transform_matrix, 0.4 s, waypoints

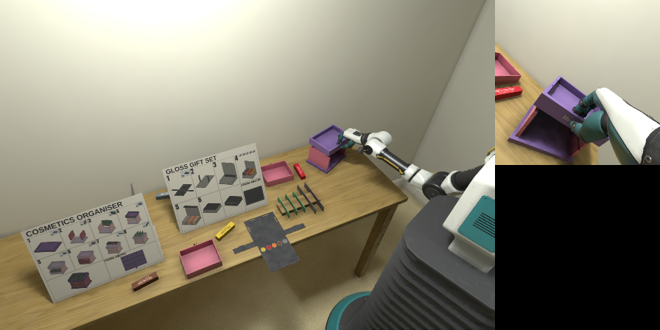R 643 -309 921, 43 -1 -90, 90 -3 43, 2, tips 16 38 123, 24 55 126, 5 55 125, -10 43 56, -22 42 51. Base. Camera 20 846 1981, 55 -47 -69, -67 -75 -2
matrix: 0.036 0.900 0.435 0.643 0.999 -0.034 -0.012 -0.309 0.004 0.435 -0.901 0.921; gripper: 0.002; thumb: 0.016 0.038 0.123; index: 0.024 0.055 0.126; middle: 0.005 0.055 0.125; ring: -0.010 0.043 0.056; little: -0.022 0.042 0.051
base: 0.000 0.000 0.000

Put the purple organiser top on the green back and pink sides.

matrix: 0.010 0.901 0.434 0.644 1.000 -0.011 0.000 -0.308 0.005 0.434 -0.901 0.922; gripper: 0.000; thumb: 0.024 0.075 0.102; index: 0.018 0.033 0.115; middle: 0.004 0.034 0.111; ring: -0.011 0.043 0.056; little: -0.021 0.042 0.051
